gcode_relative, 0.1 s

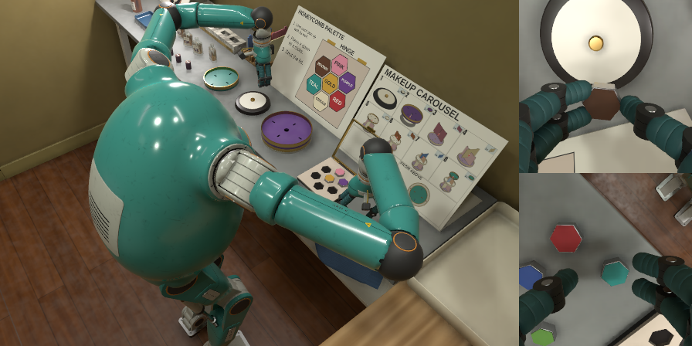R 364 -298 858, -2 2 -100, -73 68 3, 43, tips 0 -31 146, 12 29 147, -12 29 147. L 486 320 893, 0 0 -100, 34 94 0, 21, tips 0 20 145, 12 -19 146, -12 -18 146. Base. Camera -300 -774 1850, 39 56 -73, 81 -58 -1

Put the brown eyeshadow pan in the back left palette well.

T1 G91 G1 X0.0 Y0.0 Z0.0 A0.0 B0.0 C0.0 S42.7
T2 G91 G1 X-3.3 Y-24.5 Z-1.7 A-0.3 B0.2 C-5.8 S5.2
